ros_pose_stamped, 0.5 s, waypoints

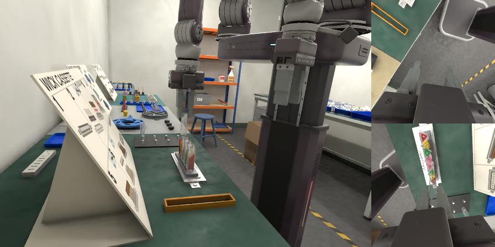R 363 -64 154, 0 0 -100, 92 -38 0, 18. L 267 192 232, 0 0 -100, -100 -8 0, 50. Base. Camera 746 456 284, -58 -78 -24, -81 59 6
right_pose: {position: {x: 0.3629, y: -0.0639, z: 0.1538}, orientation: {x: -0.832, y: -0.555, z: 0.000, w: 0.003}}
right_gripper: {position: 0.0177}
left_pose: {position: {x: 0.2672, y: 0.1920, z: 0.2320}, orientation: {x: -0.736, y: 0.677, z: 0.000, w: 0.001}}
left_gripper: {position: 0.0502}
base: {forward: 0.0000, left: 0.0000, turn_left: 0.000}

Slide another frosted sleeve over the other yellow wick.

right_pose: {position: {x: 0.3634, y: -0.0638, z: 0.1485}, orientation: {x: -0.832, y: -0.555, z: -0.001, w: 0.003}}
right_gripper: {position: 0.0148}
left_pose: {position: {x: 0.2672, y: 0.1921, z: 0.2320}, orientation: {x: -0.740, y: 0.673, z: 0.000, w: 0.001}}
